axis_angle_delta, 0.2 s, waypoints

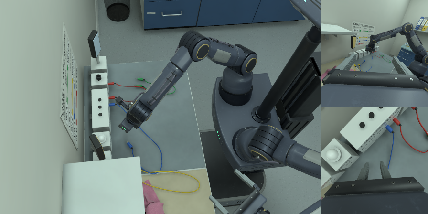R 593 -8 90, 29 -25 -93, -65 -76 0, 32. L 285 371 334, 58 -81 -7, -80 -58 12, 110. Base. Camera 570 619 1348, -10 -48 -87, -99 13 4

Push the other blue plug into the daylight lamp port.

right position: -0.9 4.8 -0.6; rotation: -0.01 0.00 -1.00 13.5
left position: 0.0 -0.1 0.0; rotation: 0.55 -0.75 -0.36 0.1
base: 0.0 0.0 0.0
